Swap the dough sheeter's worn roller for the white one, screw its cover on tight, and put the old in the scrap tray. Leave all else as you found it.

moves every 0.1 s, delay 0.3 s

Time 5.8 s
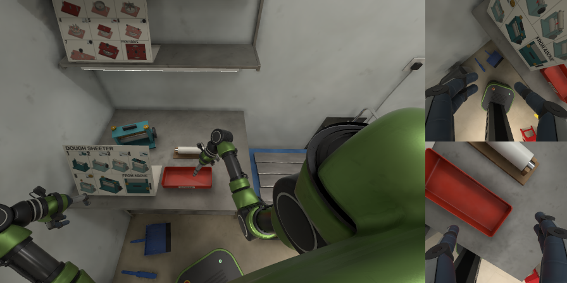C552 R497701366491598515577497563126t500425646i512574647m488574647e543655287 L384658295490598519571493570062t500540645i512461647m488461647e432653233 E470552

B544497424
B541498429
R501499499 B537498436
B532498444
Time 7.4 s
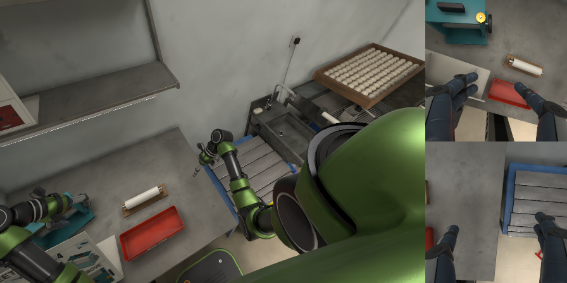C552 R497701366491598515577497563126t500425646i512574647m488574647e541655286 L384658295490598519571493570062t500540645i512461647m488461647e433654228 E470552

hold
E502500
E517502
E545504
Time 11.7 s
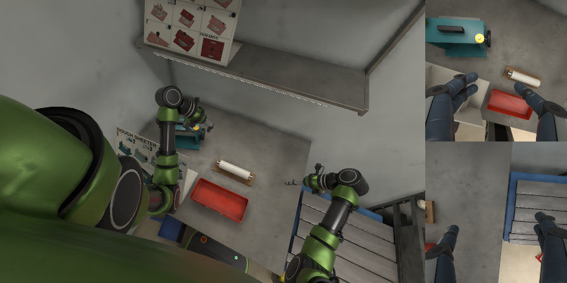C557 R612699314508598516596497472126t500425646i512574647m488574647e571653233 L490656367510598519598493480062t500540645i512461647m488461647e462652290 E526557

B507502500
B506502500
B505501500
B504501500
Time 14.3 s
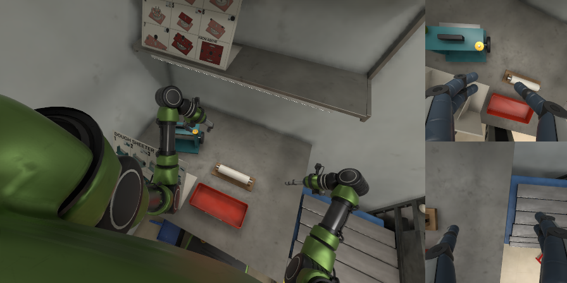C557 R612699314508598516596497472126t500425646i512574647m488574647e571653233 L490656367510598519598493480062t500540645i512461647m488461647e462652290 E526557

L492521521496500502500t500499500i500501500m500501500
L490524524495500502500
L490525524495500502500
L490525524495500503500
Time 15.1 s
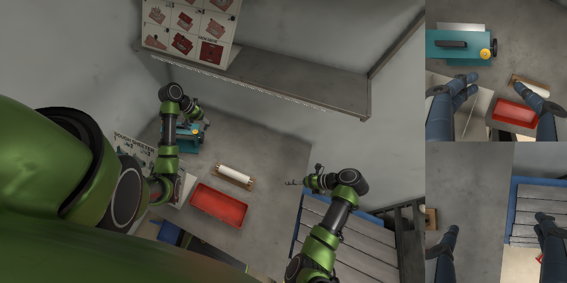C557 R612699314508598516596497472126t500425646i512574647m488574647e571653232 L485669379506599510598496481060t500539645i512462647m488462647e462649297 E526557

L491525524496500503500
L492522520496500502500
L494516515497500501500
L496509509
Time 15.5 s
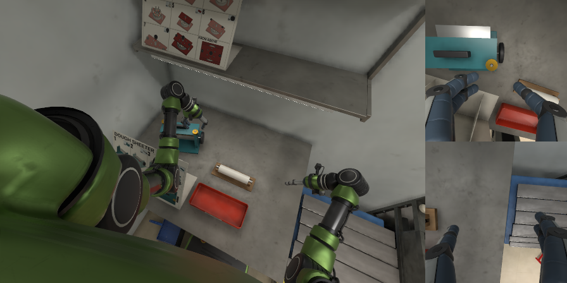C557 R612699314508598516596497472126t500425646i512574647m488574647e571653232 L482677388503600504598498481059t500539645i512462647m488462647e462646305 E526557

hold
hold
hold
L500501498500502501500
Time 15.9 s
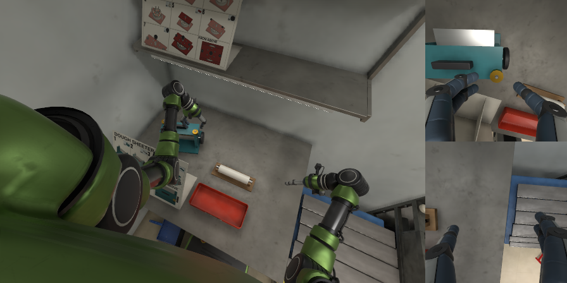C558 R612699314508598516596497472126t500425646i512574647m488574647e571653232 L480683393502600500598498481059t500539645i512462647m488462647e461643311 E526557

L501505498500503501500t500495500i500504500m500504500
L502509497500505500500t500497500i500503500m500503500
L502513497500507500500t500493499i500506499m500506499
L502515496500508500500t500499500i500502500m500502500
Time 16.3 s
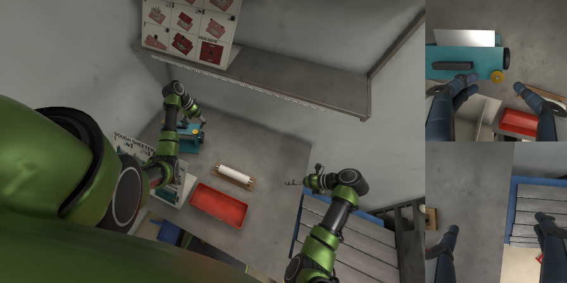C557 R612699314508598516596497472126t500425646i512574647m488574647e571653232 L480684393501600500598499480059t500538645i512462647m488462647e461643312 E526557

L501515497500508500500t500494499i500504499m500505499
L501515497500508500500t500501500i500501500m500501500
L500515498500508500500t500500501
L500513498500507500500
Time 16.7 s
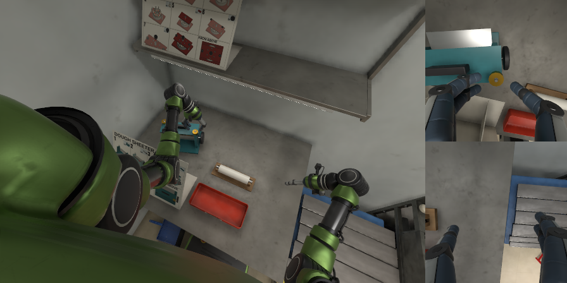C557 R612699314508598516596497472126t500425646i512574647m488574647e571653232 L481689393501600500596499471048t500533645i512467646m488467646e462643312 E526557

L500510499500505500500
L500506499
hold
hold
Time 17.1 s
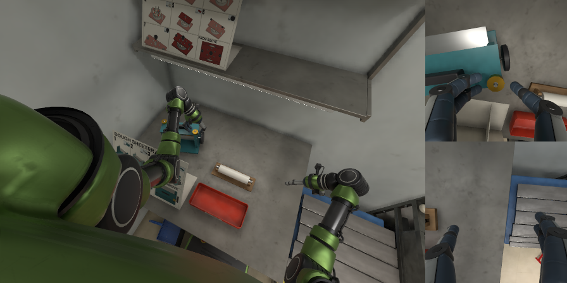C557 R612699314508598516596497472126t500425646i512574647m488574647e571653232 L481693392501600500593499464048t500533646i512468646m488468646e462643312 E526557

hold
Lt500495500i500504501m500504501
Lt500494500
Li500505500m500505500
Lt500494500i500506500m500506500
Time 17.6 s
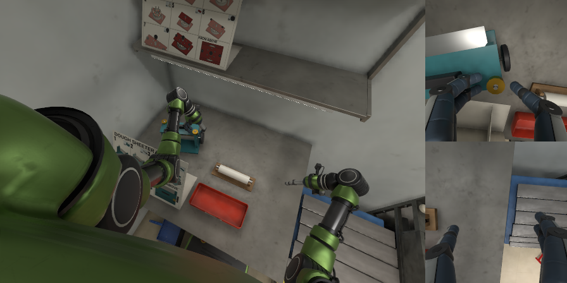C557 R612699314508598516596497472126t500425646i512574647m488574647e571653232 L481694393501600499593499463047t500533646i512468646m488468646e462642313 E526557

Lt500494500i500506500m500506500
Lt500494500i500505500m500505500
Lt500494500i500505500m500506500
Lt500499500i500506500m500506500
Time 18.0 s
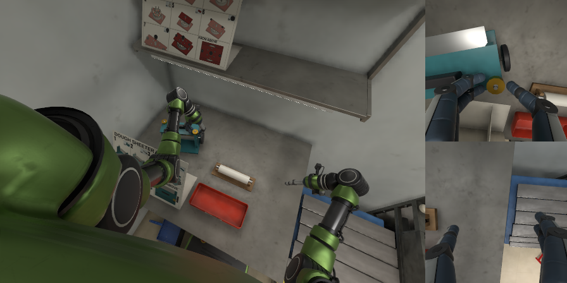C557 R612699314508598516596497472126t500425646i512574647m488574647e571653232 L481695393501600499593499463034t500525646i512474647m488474647e462642313 E526557

Li500505500m500506500
Lt500500499i500506499m500501499
Lt500484494i500510496m500511496
Lt500470486i500519492m500520491
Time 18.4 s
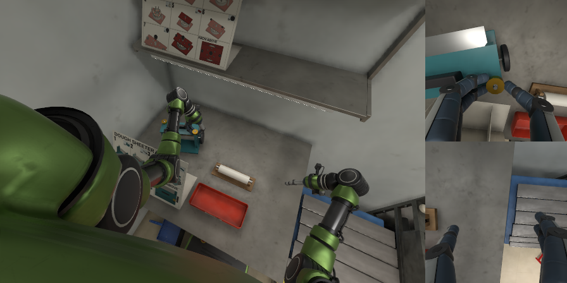C557 R612699314508598516596497472126t500425646i512574647m488574647e571653232 L481694393501600499593499463025t500522646i512480647m488480647e462642313 E526557

Lt500468484i500521491m500523490
Lt500471486i500519492m500521491
Lt500469484i500522490m500524489
Lt500474488i500518492m500520492
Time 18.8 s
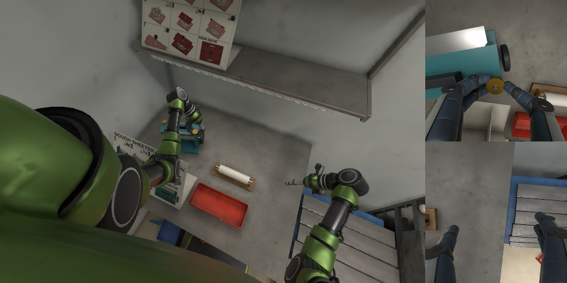C557 R612699314508598516596497472126t500425646i512574647m488574647e571653232 L481695392501600499593499463020t500520645i512482646m488482646e462642313 E526557

hold
Lt500471485i500521491m500523490
Lt500468483i500524490m500526489
Lt500465480i500526488m500528487
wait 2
L500498499501498500500
L500498499501495500500
L500498499500491499500
L499498499500488499500t500466481
L499498499500486499500t500471486i500521491m500524490
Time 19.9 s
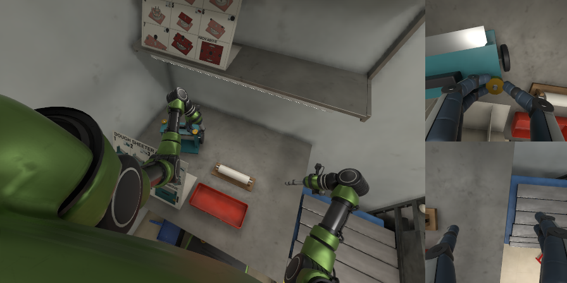C557 R612699314507598516596497472126t500425646i512574647m488574647e571653232 L481695392501600500593499463019t500519644i512483646m488482646e462643312 E526557

L499498499500486500500t500475489i500518493m500520492
L500498499500485500500t500472487i500520492m500523491
L500498499500485500500t500474489i500518493m500520492
L500498499500489500500t500474488
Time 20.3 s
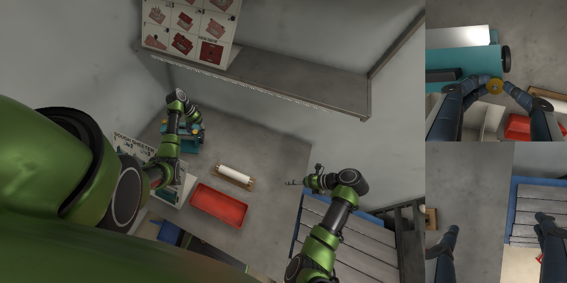C557 R612699314508598516596497472126t500425646i512574647m488574647e571653232 L481695392501600500597499477020t500519645i512483646m488482646e462644310 E526557

hold
L500498499501498500500
hold
hold
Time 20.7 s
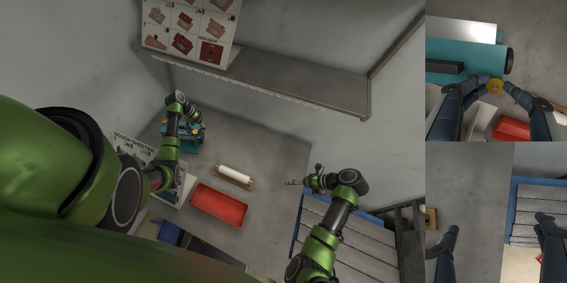C557 R612699314508598516596497472126t500425646i512574647m488574647e571653232 L481695392501600500600499492020t500519645i512482646m488481646e462645308 E526557

hold
hold
hold
L500497499
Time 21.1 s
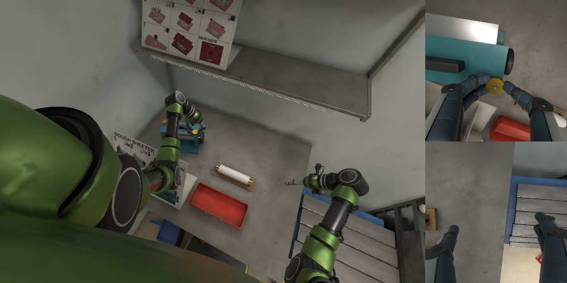C557 R612699314508598516596497472126t500425646i512574647m488574647e571653232 L481695392501600500600499492020t500519645i512482646m488481646e462645307 E526557

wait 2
L500497499500495500500
L500497499500490500500t500472486i500522491m500524490
L500497499500484500500t500468483i500524489m500526488
L500497499500480499500t500469484
L500497499500477499500t500473487i500520491m500522490
L500497499501476499500
L500497499501476500500
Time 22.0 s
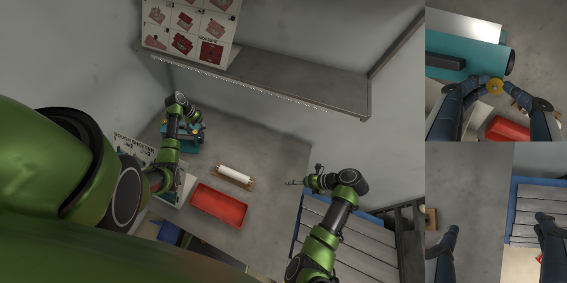C558 R612699314508598516596497472126t500425646i512574647m488574647e571653232 L481695392500600500600500505020t500519645i512482646m488481646e461646305 E526557

L500497499501477500500t500474488m500522491
L501497499500477500500
L501497499500477500500t500470485i500523490m500525489
L501497499500477500500t500474487i500521491m500523490
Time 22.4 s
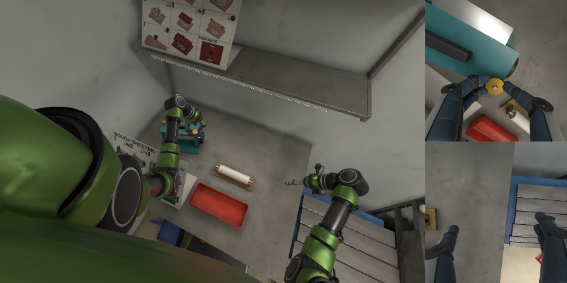C557 R612699314508598516596497472126t500425646i512574647m488574647e571653232 L481695392501600500595499532020t500519645i512482646m488481646e462648300 E526557

L501497499501477500500t500471485i500523490m500525489
L501497499501476500500t500468483i500526488m500528487
L501497499501476500500t500466481i500527487m500529486
L501497499500476500500
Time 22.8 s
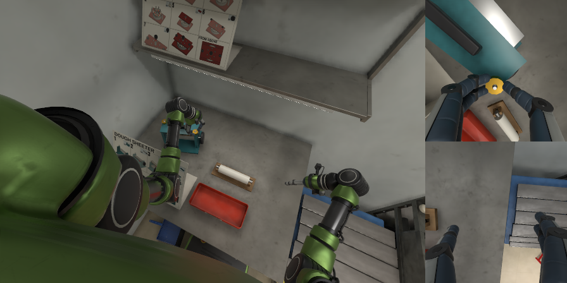C558 R612699314508598516596497472126t500425646i512574647m488574647e571653232 L481695392501600500585499553020t500519645i512482646m488481646e462649297 E526557

L501497499500477500500
L501497499501477500500
L501497499501477500500
L501497499501480500500
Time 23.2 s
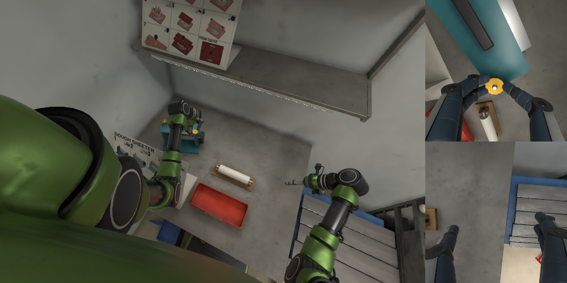C557 R612699314508598516596497472126t500425646i512574647m488574647e571653232 L481695392500600500564499577019t500518645i512482646m488481646e463651294 E526557

L501497499500483500500
hold
L501497499500495500500
hold
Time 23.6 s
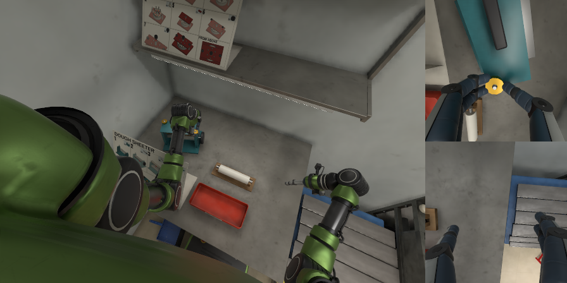C557 R612699314508598516596497472126t500425646i512574647m488574647e571653232 L482695392500600501542499591019t500518645i512482646m488481646e464651292 E526557

hold
hold
Lt500482492i500515494m500516494
Lt500499500i500501500m500501500
